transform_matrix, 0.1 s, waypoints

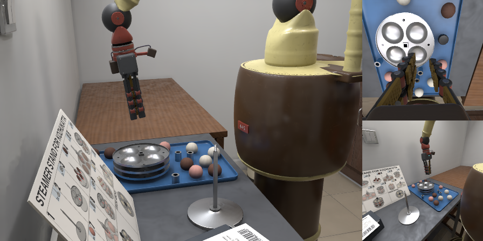R 525 -100 185, -14 1 -99, -13 -99 1, 26. Camera 799 912 490, -37 -88 -31, -92 39 -2
matrix: 0.982 -0.132 -0.137 0.525 -0.132 -0.991 0.005 -0.100 -0.136 0.013 -0.991 0.185; gripper: 0.026

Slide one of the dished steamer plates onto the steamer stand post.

matrix: 0.978 -0.147 -0.145 0.548 -0.146 -0.989 0.017 -0.056 -0.146 0.005 -0.989 0.142
